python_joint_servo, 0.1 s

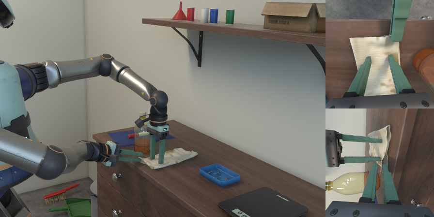R joints 60 -20 -107 71 -13 -51 3, 411 312 23, 67 68 -31, -21 -23 -95, 11. L joints 99 54 -117 87 -83 71 -99, 476 337 14, 0 -1 -100, -77 63 0, 40. Torso joints 306. Camera 727 -935 581, -17 95 -28, 98 19 3
right.servo_j([1.047, -0.341, -1.874, 1.245, -0.235, -0.889, 0.059])
right.gripper.move(0.011)
left.servo_j([1.727, 0.948, -2.036, 1.526, -1.447, 1.238, -1.723])
left.gripper.move(0.040)
torso.move(0.306)

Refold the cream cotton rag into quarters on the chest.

right.servo_j([1.045, -0.301, -1.877, 1.333, -0.242, -0.938, 0.052])
left.servo_j([1.722, 0.948, -2.037, 1.525, -1.448, 1.230, -1.725])
